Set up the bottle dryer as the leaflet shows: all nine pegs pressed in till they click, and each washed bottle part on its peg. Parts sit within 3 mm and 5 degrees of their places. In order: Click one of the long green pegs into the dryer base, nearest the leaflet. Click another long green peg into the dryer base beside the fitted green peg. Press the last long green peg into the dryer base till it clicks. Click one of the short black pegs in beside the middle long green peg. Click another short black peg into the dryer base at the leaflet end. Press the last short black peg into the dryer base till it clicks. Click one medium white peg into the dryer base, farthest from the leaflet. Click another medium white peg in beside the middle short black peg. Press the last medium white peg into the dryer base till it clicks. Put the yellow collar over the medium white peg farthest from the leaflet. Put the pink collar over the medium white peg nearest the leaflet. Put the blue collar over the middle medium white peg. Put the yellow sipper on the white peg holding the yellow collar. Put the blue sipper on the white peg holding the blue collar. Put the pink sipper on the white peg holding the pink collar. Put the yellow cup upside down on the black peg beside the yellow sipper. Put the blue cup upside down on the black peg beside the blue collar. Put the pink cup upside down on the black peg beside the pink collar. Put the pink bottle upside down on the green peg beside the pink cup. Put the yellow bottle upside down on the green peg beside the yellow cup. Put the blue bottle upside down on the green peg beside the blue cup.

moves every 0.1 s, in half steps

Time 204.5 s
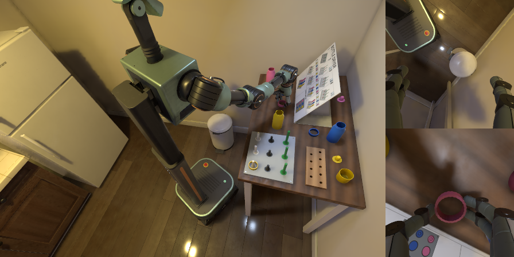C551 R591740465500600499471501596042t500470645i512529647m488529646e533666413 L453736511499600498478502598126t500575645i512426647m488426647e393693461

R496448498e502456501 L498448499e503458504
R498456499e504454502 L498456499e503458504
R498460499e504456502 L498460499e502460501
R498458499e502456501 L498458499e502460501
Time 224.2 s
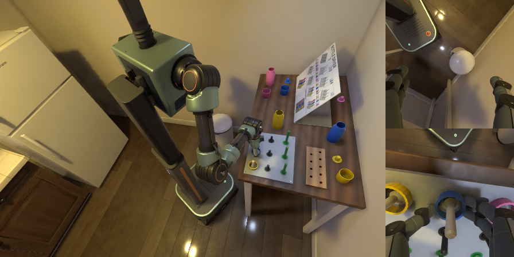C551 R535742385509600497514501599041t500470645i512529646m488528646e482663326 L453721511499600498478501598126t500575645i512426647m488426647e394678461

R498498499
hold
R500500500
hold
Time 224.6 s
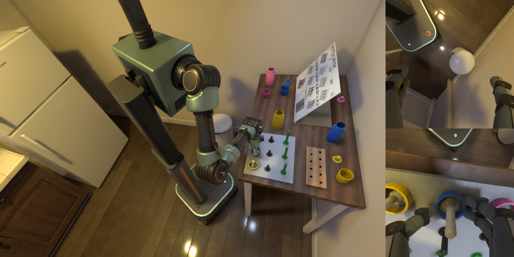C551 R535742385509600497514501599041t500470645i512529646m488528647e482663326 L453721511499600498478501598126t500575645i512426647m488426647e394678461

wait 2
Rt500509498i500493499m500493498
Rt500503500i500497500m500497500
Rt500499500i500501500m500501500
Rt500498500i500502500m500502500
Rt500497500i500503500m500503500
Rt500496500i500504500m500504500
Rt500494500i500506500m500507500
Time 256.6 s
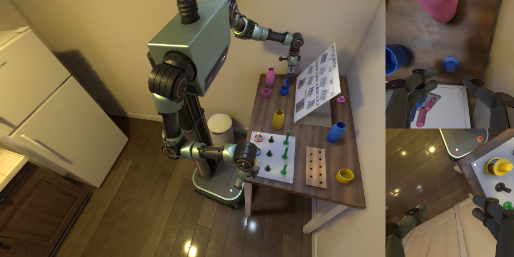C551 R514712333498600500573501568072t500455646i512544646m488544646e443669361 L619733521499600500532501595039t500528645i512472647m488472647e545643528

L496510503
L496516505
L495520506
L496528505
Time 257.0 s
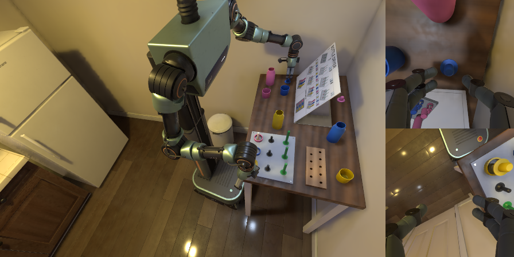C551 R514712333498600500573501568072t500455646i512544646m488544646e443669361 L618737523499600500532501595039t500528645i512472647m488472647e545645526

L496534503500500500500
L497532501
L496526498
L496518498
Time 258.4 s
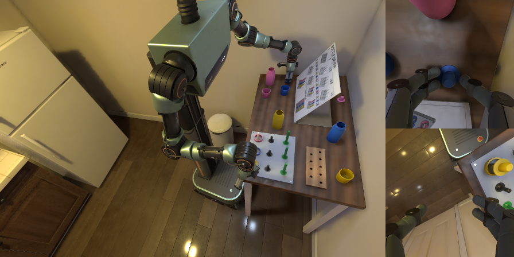C551 R514712333498600500573501568072t500455646i512544646m488544646e443669361 L618746523498600499532501595029t500524645i512478647m488478647e548650519

Lt500496500i500505500m500505500
Lt500496500i500505500m500505500
Lt500496500i500505500m500505500
Lt500496500i500505500m500505500
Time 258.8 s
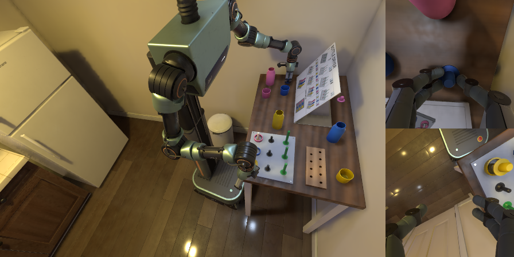C551 R514712333498600500573501568072t500455646i512544646m488544646e443669361 L618746523498600499532501595018t500519645i512484647m488484647e547650519

Lt500496500i500505500m500505500
Lt500501500i500505500m500501500
Li500505500
Lt500498499i500501499m500503499
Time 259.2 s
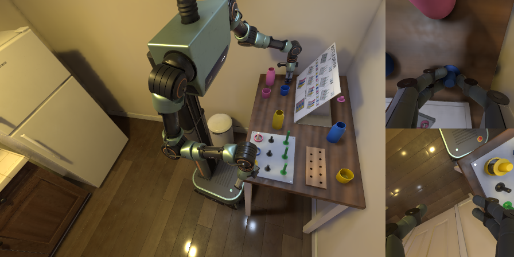C551 R514712333498600500573501568072t500455646i512544646m488544646e443669361 L618746523498600499532501595015t500519645i512488647m488486647e547650520

Lt500492498i500502498m500506498
hold
Lt500492497i500504498m500506498
Li500505499
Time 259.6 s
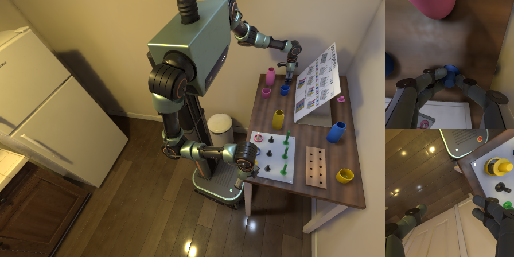C551 R514712333498600500573501568072t500455646i512544646m488544646e443669361 L618746523498600499532501595012t500516645i512488646m488486647e547650520

Li500505498
Li500506498m500507497
Lt500493498
hold
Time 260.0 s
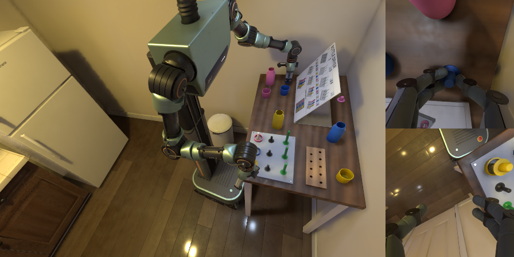C551 R514712333498600500573501568072t500455646i512544646m488544646e443669361 L618746523498600499532501595012t500516645i512488646m488487646e547650520

L498490499
L497480501
L497466501
L497452501
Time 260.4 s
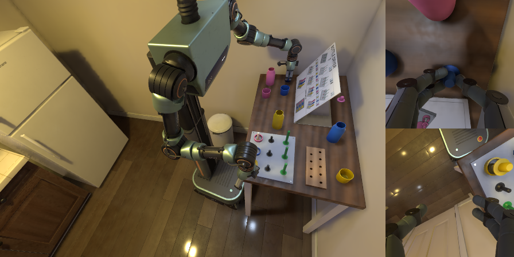C551 R514712333498600500573501568072t500455646i512544646m488544646e443669361 L618742523498600499532501595012t500517645i512488646m488487646e546648522

L492442494
L486436478
L475438459t500491497
L468450442t500490496m500508497
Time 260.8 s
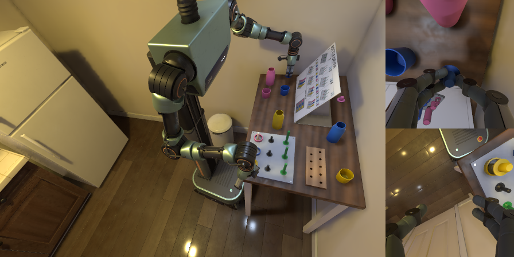C551 R514712333498600500573501568072t500455646i512544646m488544646e443669361 L615729518498600500532501595012t500516645i512489646m488487646e543641532

L462458435t500489496i500506498
L463462433m500509497
L462466435t500490496i500507498
L462470433
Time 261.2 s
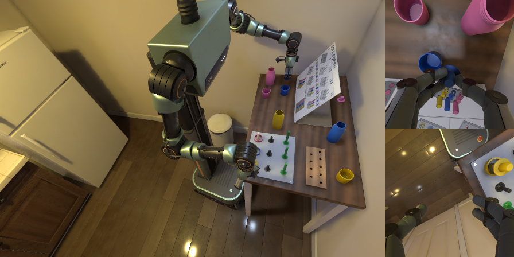C551 R514712333498600500573501568072t500455646i512544646m488544646e443669361 L608721504498600500532501595011t500516645i512488646m488487647e540637536

L457474433500498500500
L452478434500496500500
L446484438499494502500
L438490441499494502500
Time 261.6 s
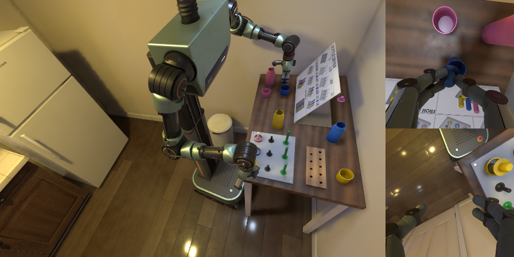C551 R514712333498600500573501568072t500455646i512544646m488544646e443669361 L598717490498600500530501596011t500516645i512488647m488487647e535640535

L434492444500494500500
L434490444498494499500
L436490444500494500500
L437492447500494500500
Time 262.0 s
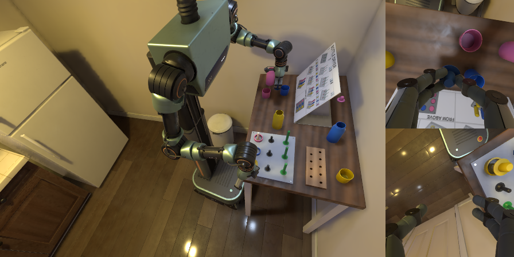C551 R514712333498600500573501568072t500455646i512544646m488544646e443669361 L586715479499600500526501597011t500516645i512488647m488487647e526648531

L436492444500494500500
L438492444500494500500
L445490449500494500500
L453490455500494500500
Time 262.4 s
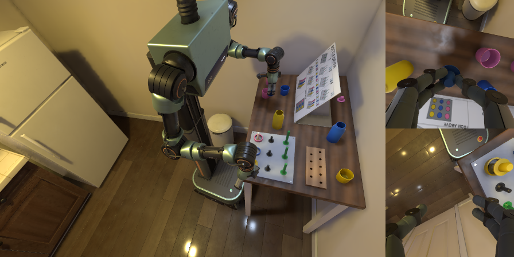C551 R514712333498600500573501568072t500455646i512544646m488544646e443669361 L571714466499600499521501598011t500516645i512488647m488487647e511659518

L462492464
L470496474499498502500
L480496486
L491498496500498500500
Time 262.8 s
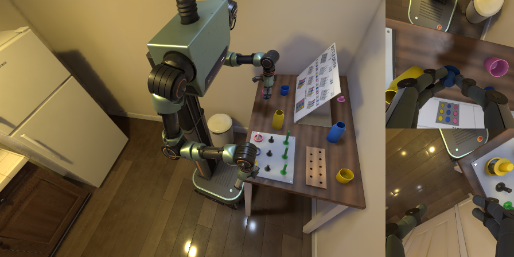C551 R514712332498600500573501568072t500455646i512544646m488544646e443669361 L565713460498600499518501598011t500516645i512488647m488487647e502664507

hold
hold
hold
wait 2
L500500500
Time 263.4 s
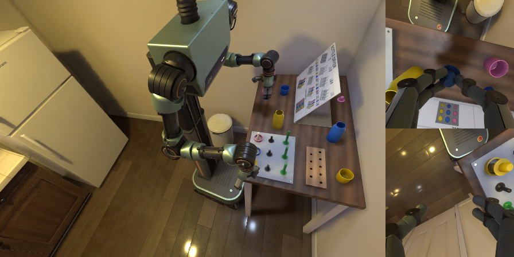C551 R514712333498600500573501568072t500455646i512544646m488544646e443669361 L565713460499600499518501598011t500516645i512488647m488487647e502664506

hold
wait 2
B500499497
B499497488
B497494476
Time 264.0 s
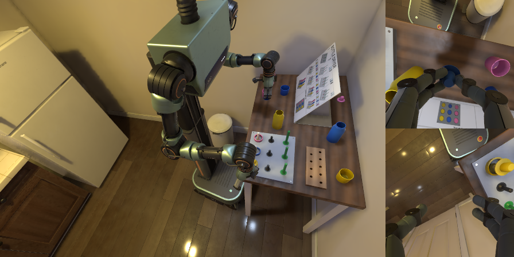C551 R513712332498600500574501568072t500455646i512544646m488544646e441669361 L565713459499600499519501598011t500516645i512488647m488487647e502664505

B496490464
B495487452
B494485443
B493483435
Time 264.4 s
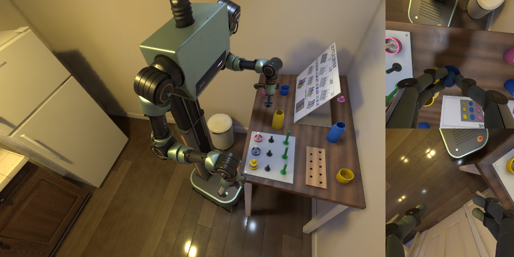C551 R494712324498600500583501556072t500455646i512544646m488544646e428669362 L564713442499600500532501595011t500516645i512488647m488487647e508664497

B492481428
B491480426
B491480425
B491480425
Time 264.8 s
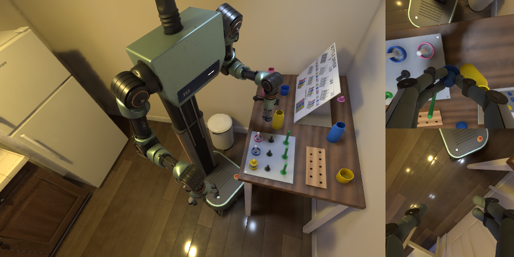C551 R463712316498600501593501537072t500455646i512544646m488544646e406669368 L557713416499600500553501585011t500516645i512488647m488487647e515664482

B491481427
B493483435
B494485441
B494487450
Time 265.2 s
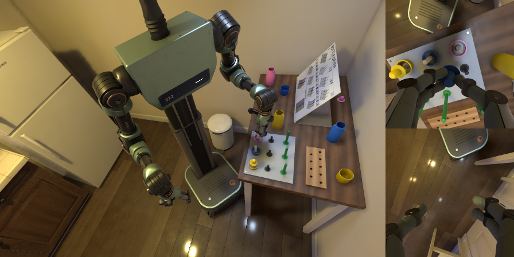C551 R433712315499600501599501517072t500455646i512544646m488544646e389669378 L545713394499600500569501573011t500516645i512488647m488487647e518664467

B495490462
B497493474
B499497486
hold
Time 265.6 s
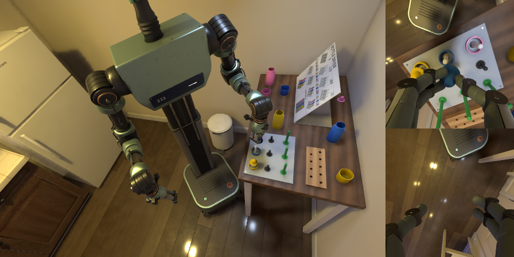C551 R420712317499600501600501509072t500455646i512544646m488544646e382669383 L539713386499600500575501566011t500516645i512488647m488487647e518664461

hold
L504500502
hold
hold
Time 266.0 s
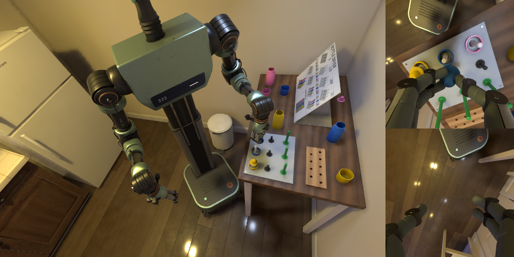C551 R421712317498600501600501509072t500455646i512544646m488544646e382669383 L540713386498600500575501566011t500516645i512488647m488487647e518664461

hold
L497502501
L495508502
L493516501t500491497i500508497
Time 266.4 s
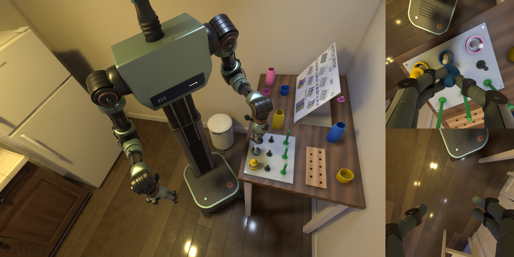C551 R421712317499600501600501509072t500455646i512544646m488544646e382669383 L539714386498600500575501567011t500516645i512488647m488487647e517664461

L491520500
L487526498
L486530498500500500500t500492497i500506497m500508497
L489528499t500494498i500505498m500506498
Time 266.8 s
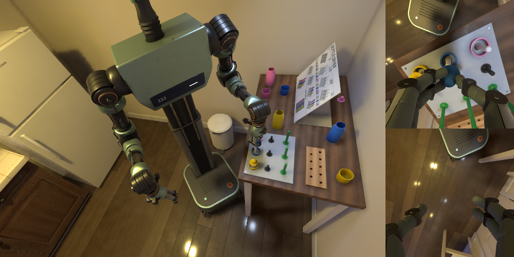C551 R421712317499600501600501509072t500455646i512544646m488544646e382669383 L537720385498600500575501567011t500516645i512489646m488487646e510665460

L494522499
L497516501
L501512503
L501506503
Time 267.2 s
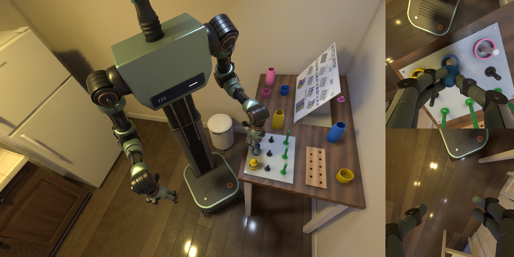C551 R421712317499600501600501509072t500455646i512544646m488544646e382669383 L536724385498600500575501567012t500516645i512489646m488487647e508666459

hold
hold
hold
L498502504
L497504505
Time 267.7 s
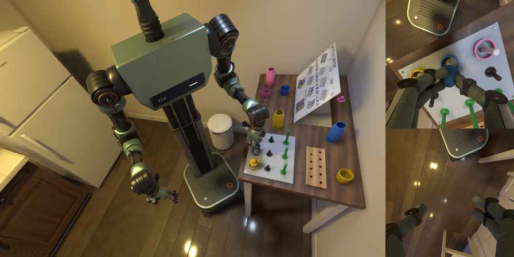C551 R421712317499600501600501509072t500455646i512544646m488544646e382669383 L536724385498600500575501567012t500516645i512489646m488487647e508666459

L498506504
L499508502
L499508502
L499508502
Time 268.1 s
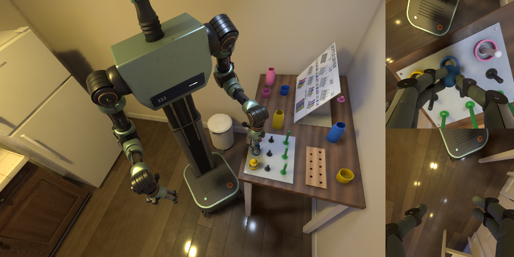C551 R421712317499600501600501509072t500455646i512544646m488544646e382669383 L536726386498600500575501567012t500516645i512489646m488487647e507665459

L499508502
L500506500
L500506500
L500508500
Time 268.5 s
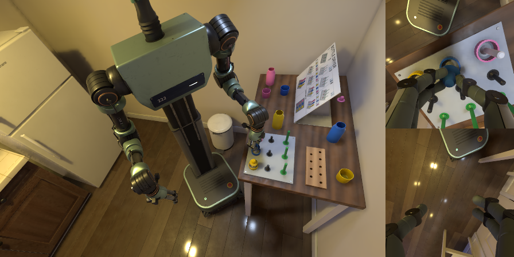C551 R421712317499600501600501509072t500455646i512544646m488544646e382669383 L536728385498600500575501567012t500516645i512489646m488487647e507666459

L499508502
L501508503
L501508503
L499510502
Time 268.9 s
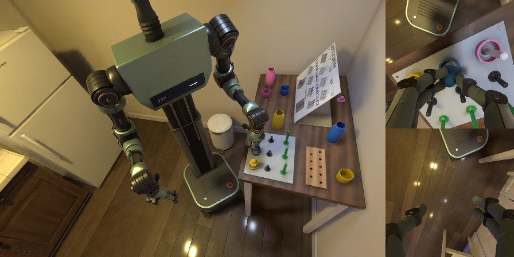C551 R421712317499600501600501509072t500455646i512544646m488544646e382669383 L536730386498600500575501567012t500516645i512489646m488487647e507666459

L499510502
L499508502
L499498502t500492497m500507498
hold
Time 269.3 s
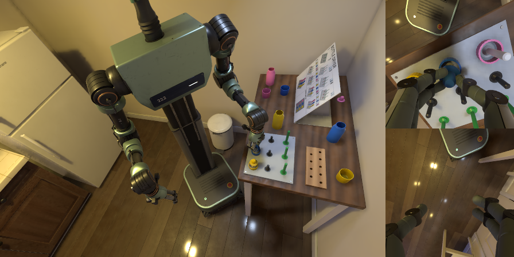C551 R421712317499600501600501509072t500455646i512544646m488544646e382669383 L536731385498600500575501567012t500516645i512489646m488487647e507666459

hold
hold
hold
hold
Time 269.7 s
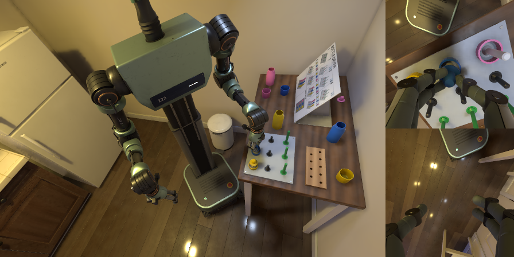C551 R421712317499600501600501509072t500455646i512544646m488544646e382669383 L536731386498600500575501567011t500516645i512489646m488487647e507666459

Lt500496499i500503499m500504499
Lt500499500i500501500m500501500
Lt500502500i500498500m500499500
Lt500503500i500497500m500497500
Lt500504500i500496500m500496500
Lt500508500i500490500m500490500
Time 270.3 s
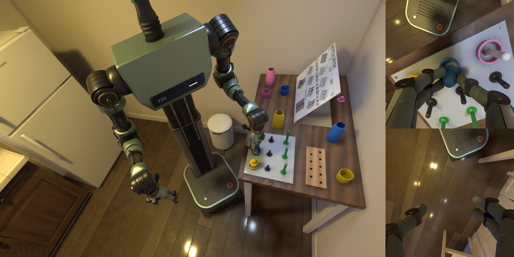C551 R421712317499600501600501509072t500455646i512544646m488544646e382669383 L536731386498600500575501567018t500520646i512486647m488484647e507666459

L499498502t500510500i500486500m500488500
Lt500507500i500489500
hold
hold
hold
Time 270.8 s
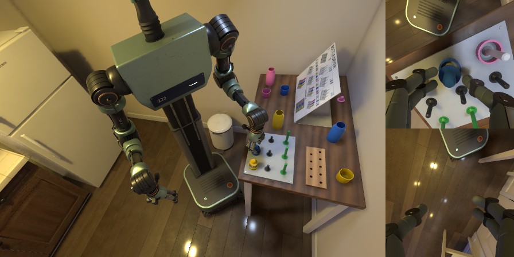C551 R421712317499600501600501509072t500455646i512544646m488544646e382669383 L536731386498600500575501567039t500529646i512473647m488473647e507666459

hold
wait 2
L499490502
L500478500
L502466501
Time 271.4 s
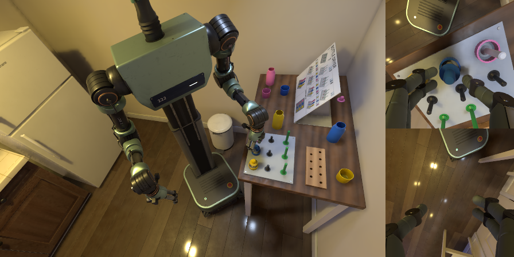C551 R421712317499600501600501509072t500455646i512544646m488544646e382669383 L536729386498600500575501567039t500529646i512473647m488472647e507666459

L504454500
L507450495500506500500
L513448486500512500500m500501500
L519458480500522500500
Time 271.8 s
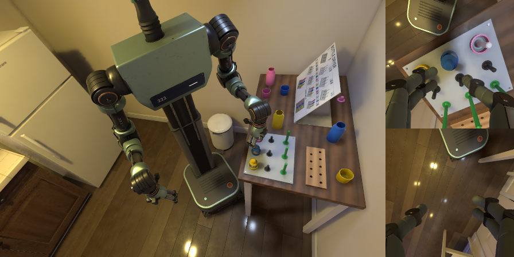C551 R421712317499600501600501509072t500455646i512544646m488544646e382669383 L538718384499600500577501563039t500529646i512473647m488472647e511666459

L524468478500528500500t500499500i500501500
L526474475500532500500
L529476472499532497500
L532480471499532497500
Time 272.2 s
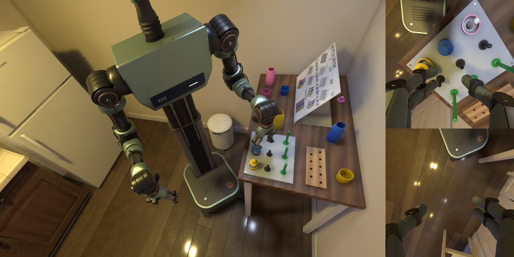C551 R421712317499600501600501509072t500455646i512544646m488544646e382669383 L544712378500600500591500542038t500528646i512473647m488473647e519667453

L534486470501532498500
L535490468501530498500
L536492466499530497500
L536496466499532497500
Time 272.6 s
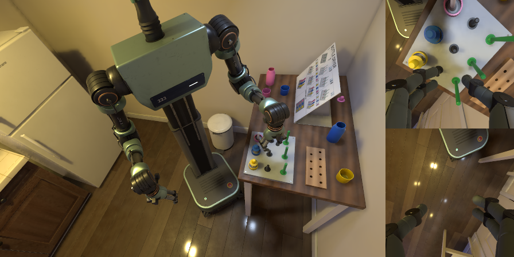C551 R421712317499600501600501509072t500455646i512544646m488544646e382669383 L552710370501600500598499519037t500528646i512473647m488473647e527668445

L535498468501532498500
L537498469501532498500
L539498470499532497500
L539498470499530497500
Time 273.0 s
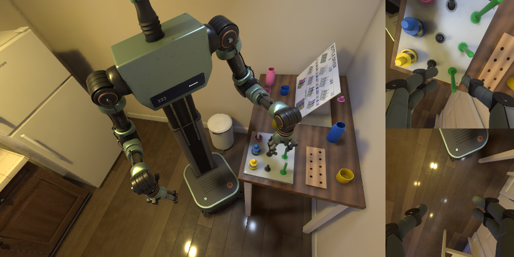C551 R421712316499600501600501509072t500455646i512544646m488544646e382669383 L561710363502600501600498495037t500528646i512473647m488473647e532668437

L536498471499530497500
L533498474499526497500
L528498478501522498500
L520498485500516500500
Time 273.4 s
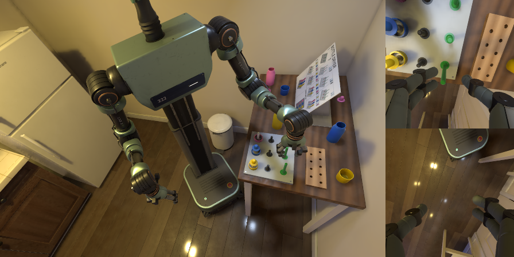C551 R421712317499600501600501509072t500455646i512544646m488544646e382669383 L568710357503600501597497477037t500528646i512473647m488473647e537667431

L512498493498512499500
L505498498
hold
hold
hold
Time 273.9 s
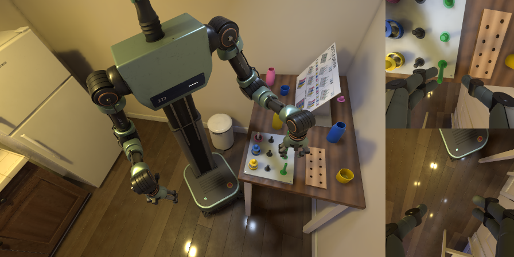C551 R421712317499600501600501509072t500455646i512544646m488544646e382669383 L570710356504600500596496473037t500528646i512473647m488473647e538666430

B501504500
B505515502
B511530504
L510502503 B516542505
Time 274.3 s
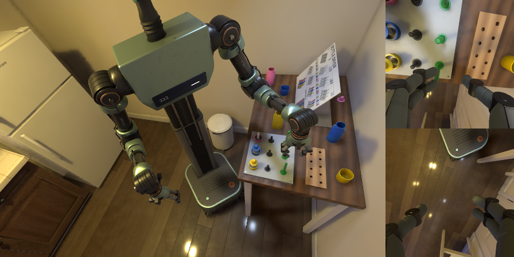C551 R424712317499600501600501509072t500455646i512544646m488544646e389669383 L572709357504600500596496473037t500528646i512473647m488473647e544666431

B518550506
B518551507
B515544506
B512533504
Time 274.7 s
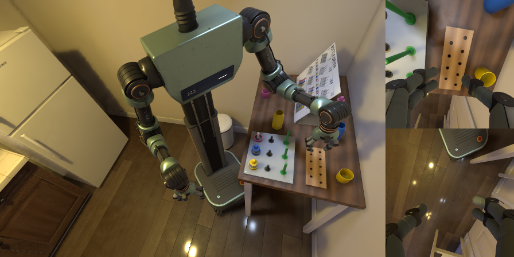C551 R454712319498600501599502511072t500455646i512544646m488544646e412669384 L602711362503600500597497476037t500528646i512473647m488473647e567666435

B506518502
B502509501
B499513503
B499528505
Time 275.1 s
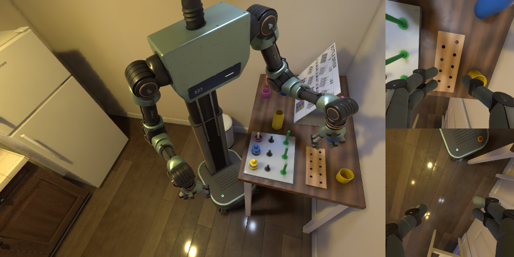C551 R458712320499600501599501512072t500455646i512544646m488544646e418669385 L605709364504600500597496476037t500528646i512473647m488473647e573667437

B500543508
B501554509
B501557510
B500554510
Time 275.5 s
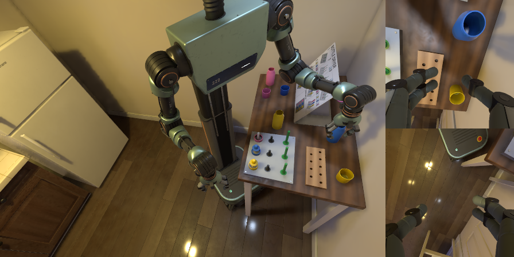C551 R483712329498600501599501514072t500455646i512544646m488544646e440670394 L629711378503600500598497479037t500528646i512473647m488473647e593666449

B500544508
B500532506
B500516503
hold
